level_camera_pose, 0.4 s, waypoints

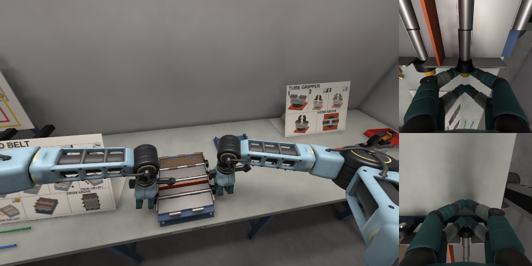R 88 532 282, 0 100 0, 16 0 -99, 0, tips 19 -5 130, 19 6 131, -19 6 130, -19 -5 131. L -192 525 233, -22 98 -4, 17 0 -99, 11, tips 18 13 131, 19 -14 131, -19 -6 129, -19 5 129. Base. Camera 594, 0 66 75, 100 0 0
R522633320500600500516500401000t500500500i500500500m500500500r500500500 L452631308478598496517500401011t500500500i500500500m500500500r500500500 B500500500

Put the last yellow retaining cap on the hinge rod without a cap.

Rt500507497i500488494m500488494r500512494 L453630308468595495516500401000t500485493i500523489m500514492r500486492
